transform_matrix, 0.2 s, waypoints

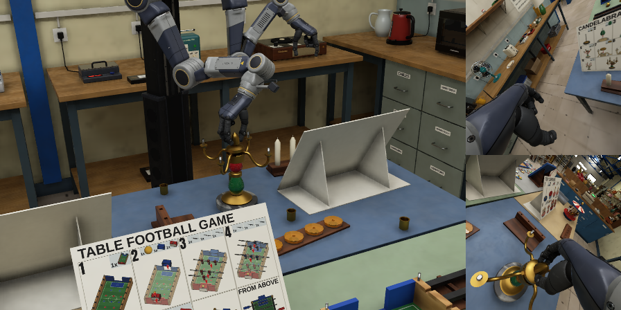R 511 -219 230, 0 0 -100, -21 -98 0, 22, tips 15 28 124, 24 66 125, 5 64 125, -10 43 56, -22 42 51. L 303 400 367, 1 0 -100, -88 -47 0, 43, tips 15 -7 124, 15 -87 126, 6 -44 74, -10 -40 66, -21 -39 60. Base. Camera 1584 -1277 811, -66 64 -39, 71 71 -3
right matrix: 0.978 -0.208 0.005 0.511 -0.208 -0.978 0.002 -0.219 0.004 -0.003 -1.000 0.230; gripper: 0.022; thumb: 0.015 0.028 0.124; index: 0.024 0.066 0.125; middle: 0.005 0.064 0.125; ring: -0.010 0.043 0.056; little: -0.022 0.042 0.051
left matrix: 0.471 -0.882 0.006 0.303 -0.882 -0.471 -0.001 0.400 0.003 -0.005 -1.000 0.367; gripper: 0.043; thumb: 0.015 -0.007 0.124; index: 0.015 -0.087 0.126; middle: 0.006 -0.044 0.074; ring: -0.010 -0.040 0.066; little: -0.021 -0.039 0.060
base: 0.000 0.000 0.000

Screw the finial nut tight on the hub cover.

right matrix: 1.000 -0.027 0.003 0.513 -0.027 -1.000 0.002 -0.220 0.003 -0.003 -1.000 0.229; gripper: 0.027; thumb: 0.015 0.025 0.124; index: 0.024 0.069 0.125; middle: 0.005 0.067 0.125
left matrix: 0.471 -0.882 0.006 0.304 -0.882 -0.471 -0.001 0.400 0.004 -0.005 -1.000 0.367
